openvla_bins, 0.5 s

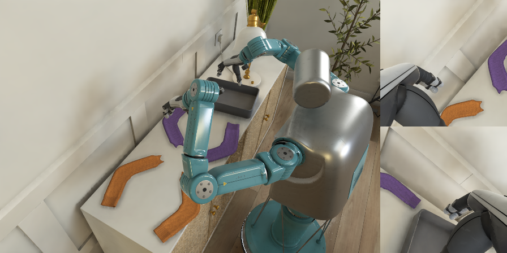R 182 -223 1365, 0 70 71, -77 -45 44, 96, tips 15 -12 123, 21 106 124, 4 106 125. L -31 -20 1042, 0 70 71, 77 45 -44, 96, tips 15 12 123, 21 -106 124, 4 -106 125. Base. Camera 1063, 0 -70 -72

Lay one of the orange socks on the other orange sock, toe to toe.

128 128 128 128 128 128 255 128 128 128 128 128 128 128 128 128 128 128 128 128 128 128 255 128 128 128 128 128 128 128 128 128 107 205 128
